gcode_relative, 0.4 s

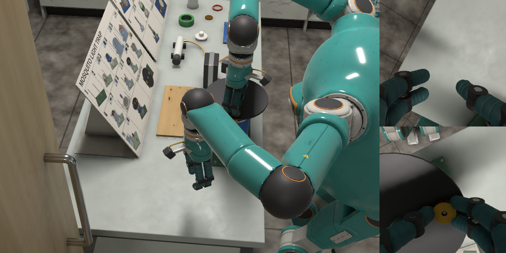R 312 139 216, 0 0 -100, 12 99 0, 16, tips 0 -17 145, 12 16 147, -12 16 146. L 352 349 151, 0 0 -100, 68 -74 0, 30, tips 0 24 145, 12 -23 146, -12 -23 146. Base. Camera 102 1163 1140, 23 -68 -69, -95 -32 1

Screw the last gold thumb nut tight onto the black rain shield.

T1 G91 G1 X-1.9 Y0.9 Z-0.1 A0.0 B0.2 C-46.8 S1.2
T2 G91 G1 X0.0 Y0.0 Z0.0 A0.0 B0.0 C0.0 S29.6
